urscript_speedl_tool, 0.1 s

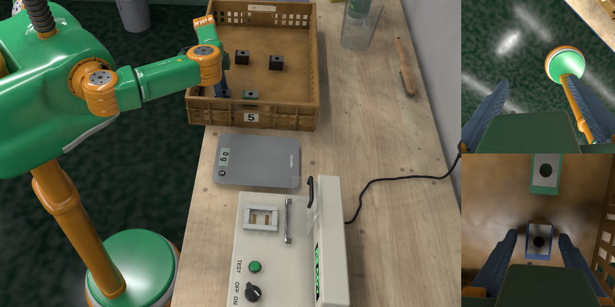R -38 835 913, 17 99 -2, -11 -1 -99, 56. L -322 581 1127, 0 100 0, 63 0 -78, 80. Camera 870, -2 77 64, 100 2 0

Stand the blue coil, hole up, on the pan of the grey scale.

speedl(in_tool([-0.009, 0.003, -0.004, 0.00, 0.00, 0.00]), a=5) # right
rq_move(191) # right
speedl(in_tool([0.000, 0.000, 0.000, 0.00, 0.00, 0.00]), a=5) # left
rq_move(0) # left
